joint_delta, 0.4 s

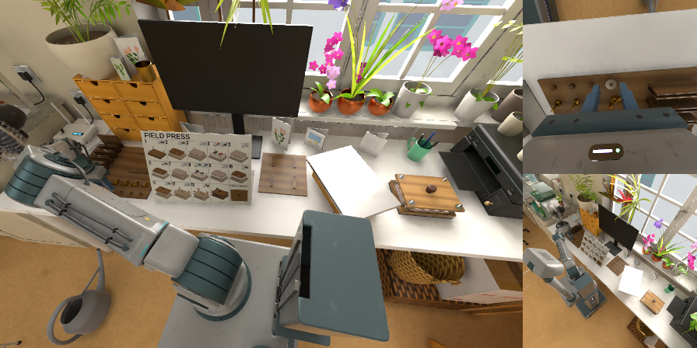R joints 11 69 -30 59 32 60 44, 667 -283 54, -1 0 -100, 100 9 -1, 36. Torso joints 504. Base. Head -80 53. Camera -64 77 773, 10 -60 -80, -99 -17 0

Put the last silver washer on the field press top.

R509530507479503489502500 B500500500
